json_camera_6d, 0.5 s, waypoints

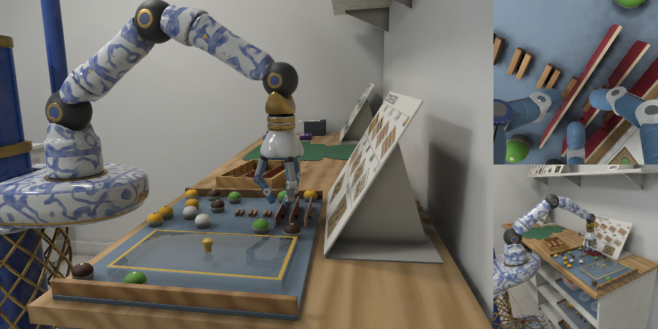R 78 72 954, 3 98 19, 97 1 -22, 30, tips 0 -23 147, 20 12 147, -20 12 146. Base. Camera 307, -4 -98 -19
{"arm": {"position": [0.078, 0.072, 0.954], "rotation": [0.221, -0.194, 0.956, 0.975, 0.009, -0.224], "gripper": 0.030, "thumb": [0.000, -0.023, 0.147], "index": [0.020, 0.012, 0.147], "middle": [-0.020, 0.012, 0.146]}, "base": [0.000, 0.000, 0.000]}

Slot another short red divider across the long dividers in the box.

{"arm": {"position": [0.078, 0.090, 0.960], "rotation": [0.222, -0.191, 0.956, 0.974, 0.005, -0.225], "gripper": 0.030, "thumb": [0.000, -0.023, 0.147], "index": [0.020, 0.012, 0.147], "middle": [-0.020, 0.012, 0.146]}, "base": [0.000, 0.000, 0.000]}
